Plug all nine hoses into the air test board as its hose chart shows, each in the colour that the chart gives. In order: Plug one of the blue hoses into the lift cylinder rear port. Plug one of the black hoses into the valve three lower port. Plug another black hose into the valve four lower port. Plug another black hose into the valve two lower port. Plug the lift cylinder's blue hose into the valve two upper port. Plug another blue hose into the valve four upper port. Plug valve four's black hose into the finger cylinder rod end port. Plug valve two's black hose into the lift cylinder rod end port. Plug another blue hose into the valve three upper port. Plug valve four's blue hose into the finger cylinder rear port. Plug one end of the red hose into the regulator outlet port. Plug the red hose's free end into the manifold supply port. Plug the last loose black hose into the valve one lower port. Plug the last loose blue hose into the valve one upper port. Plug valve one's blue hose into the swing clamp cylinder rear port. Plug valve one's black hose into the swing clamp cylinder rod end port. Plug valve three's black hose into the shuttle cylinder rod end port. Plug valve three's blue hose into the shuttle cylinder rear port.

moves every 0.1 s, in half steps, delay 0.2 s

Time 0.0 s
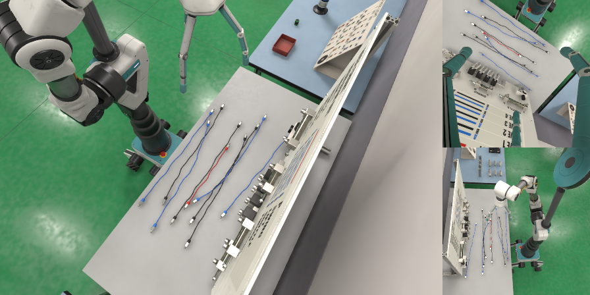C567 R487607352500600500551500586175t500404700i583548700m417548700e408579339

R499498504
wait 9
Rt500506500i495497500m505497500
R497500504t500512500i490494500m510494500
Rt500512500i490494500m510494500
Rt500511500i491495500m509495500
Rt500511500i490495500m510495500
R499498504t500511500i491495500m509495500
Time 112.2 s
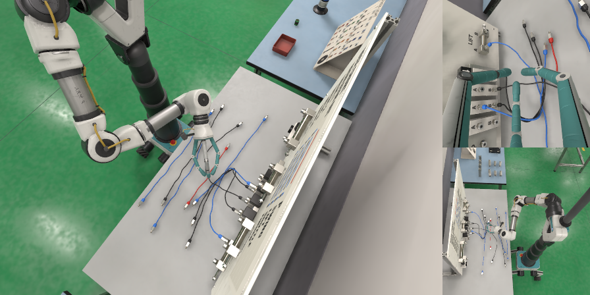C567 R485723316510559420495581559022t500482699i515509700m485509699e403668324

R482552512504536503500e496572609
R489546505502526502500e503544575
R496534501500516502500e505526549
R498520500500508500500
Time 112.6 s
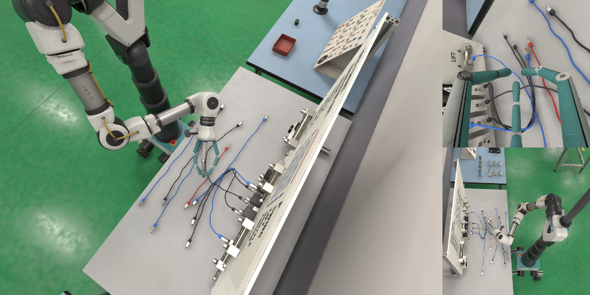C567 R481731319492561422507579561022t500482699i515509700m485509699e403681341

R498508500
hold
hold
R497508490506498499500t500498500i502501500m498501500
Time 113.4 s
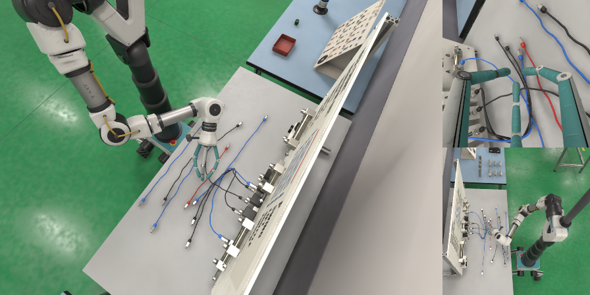C567 R480737316489565425510576564026t500481699i517510700m484510699e402684346

R488560426539486496500
R489556438533488497500
R492548454523492497500
R496534471
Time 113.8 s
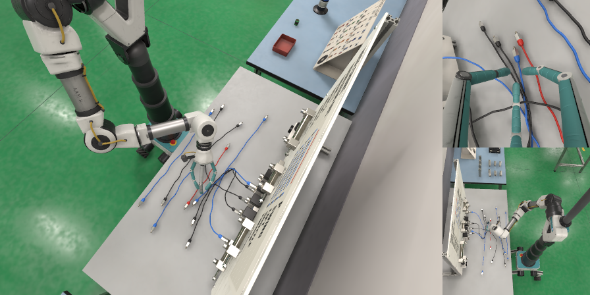C567 R478748305495579439505561579027t500480699i517510700m483510700e394681338

R498524484
R501512494502498498500
Rt500502500i497498500m502499500
R498506500t500508500i493496500m506497501
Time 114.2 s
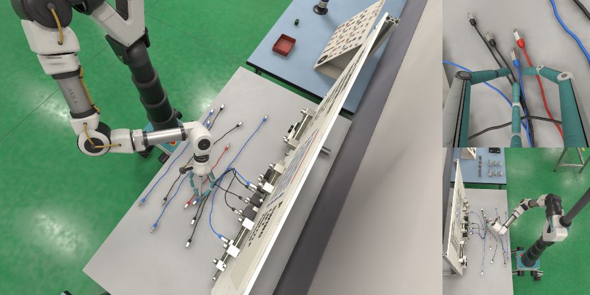C567 R478754300497584445504555584026t500480699i517510700m484509699e390679335

R498508500t500501500i498499500m501500501
Rt500507498i490495497m509496498
R496506501t500514495i482490492m518492493
Rt500520493i476487489m524489490
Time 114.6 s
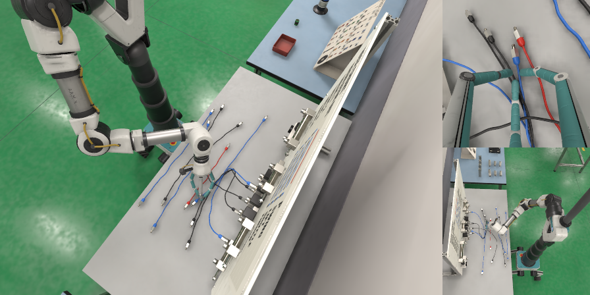C567 R478755300498584446504554584016t500485699i512506699m488505698e390679334

R498502502t500514495i481490492
Ri481491492
Rt500512496
Rm519492492
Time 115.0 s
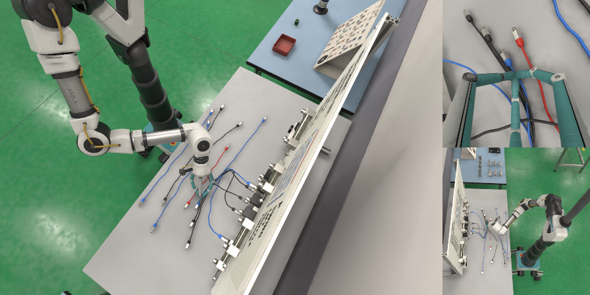C567 R478756300498584446504554584000t500494696i506501697m494501696e390679335

hold
Rt500512495i481491491m519491492
Rt500513495
Ri480491491
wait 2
Rt500511496i483492492m517493493
R500500500t500503499i492498497m507498498
Rt500494502i503504501m496504502
R498500498t500490503i507506502m493506503
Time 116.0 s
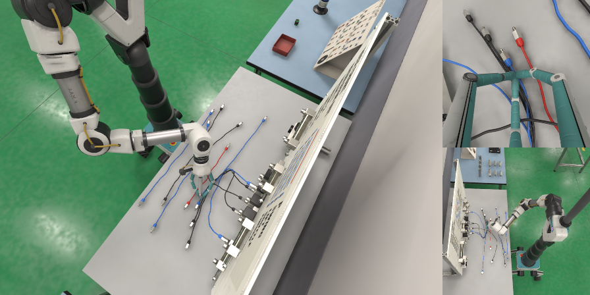C567 R478756300498584446504554584000t500494696i506501697m494501696e390679335

Rt500490503i508507502m491508503
Rt500495502i508507503m490508504
R500502500t500499500m489508504
Ri507506503m489509504
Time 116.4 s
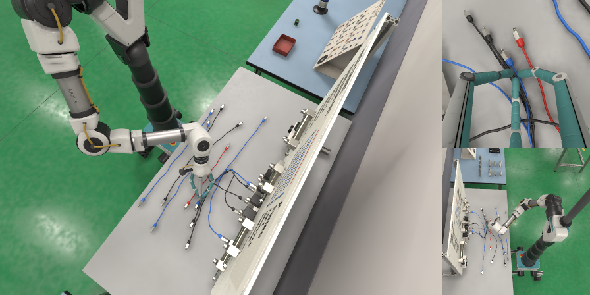C567 R478756300498584446504554584009t500485699i510504698m493503697e390679334

Ri507507503m489509504
Ri508507503m489510505
Rm489510505
R499504504i508507503m488510505
R499500506m488511504
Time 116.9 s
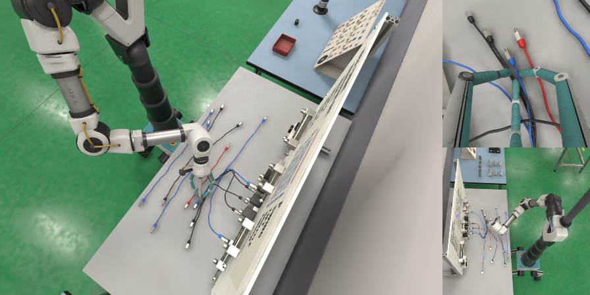C567 R478755299498584446504554584015t500484699i512506698m490505698e390679334

R501492508i507507503m488511504
R500474514m488511504
R497452520
R493424521496500501500i500501500m495507502
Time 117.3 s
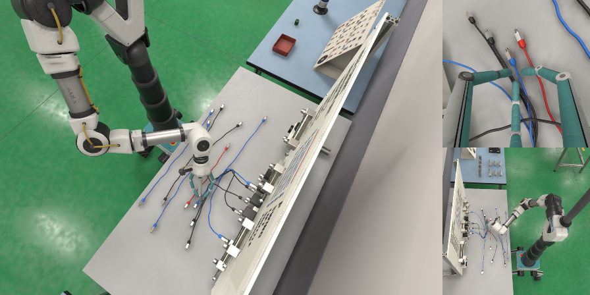C567 R478754299498584446504554584023t500484699i517510700m484508700e390679334

R489402519494500501500i495496499m504497499
R489386523490500501500i494495498m508493497
R490380529486500500500m508492497
R499398546478502501500i498498499m505495498
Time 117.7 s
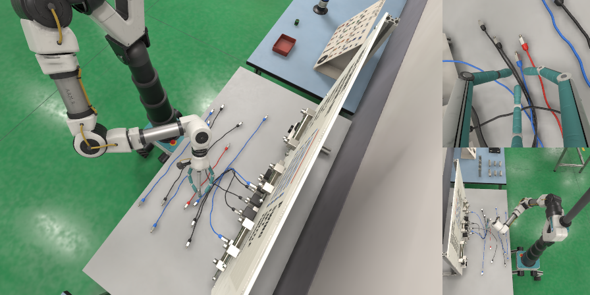C567 R476743302498583444503556583028t500484699i516511701m479514702e388678333

R507426566471502502500
R517476581469502504500
R522522588467500501500
R515552579471500502500
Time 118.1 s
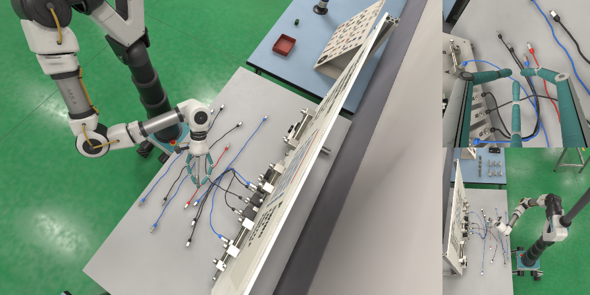C567 R477727309498576435503565576019t500484699i513508700m486508700e390678333

R505562565476500501500
R496552544482500499500
R490538527488500500500
R492520513
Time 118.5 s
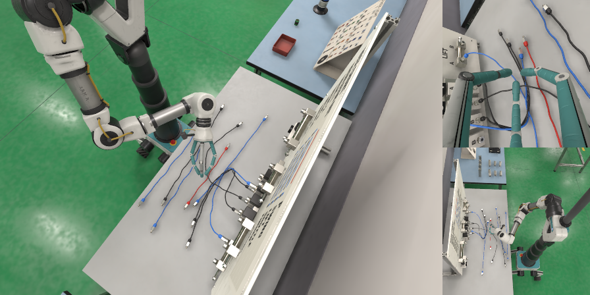C567 R479734320496565424503576565019t500484699i513508700m486508700e397683342

hold
hold
hold
hold
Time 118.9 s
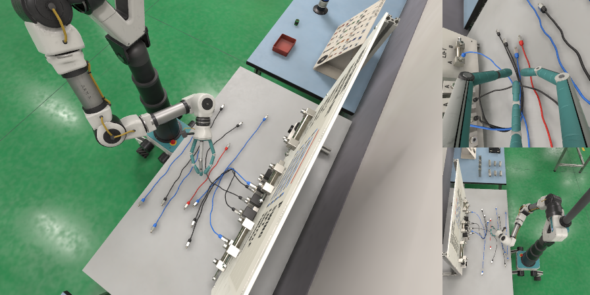C567 R478737322496561421503579561019t500484699i513508700m486508700e398685345

R500494500502496500500t500496500i504502500m496502500
R502488498504492503500t500494500i505503500m495503500
R507482493509484505500
R510476489515478508500
R507474481519470511500i501500500
